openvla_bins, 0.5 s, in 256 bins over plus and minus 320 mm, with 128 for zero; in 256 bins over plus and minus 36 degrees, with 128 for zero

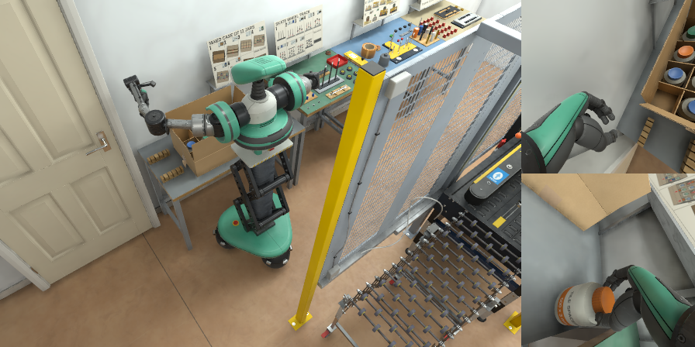R 71 -572 2580, -17 30 94, -99 -1 -17, 48, tips 15 14 125, 24 76 125, 6 78 125, -10 40 62, -21 40 56. L -654 -376 2080, 2 81 58, 10 58 -81, 17, tips 15 -31 124, 24 -62 125, 6 -63 125, -10 -40 66, -21 -39 59. Base. Camera 1765, 1 -63 -78

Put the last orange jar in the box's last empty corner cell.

128 122 109 128 128 128 88 128 128 128 128 128 128 128 128 128 128 128 126 128 128 127 128 128 128 128 128 128 46 128 128 128 128 128 128 128 128 128 128 128 128 128 128 128 128 128 128
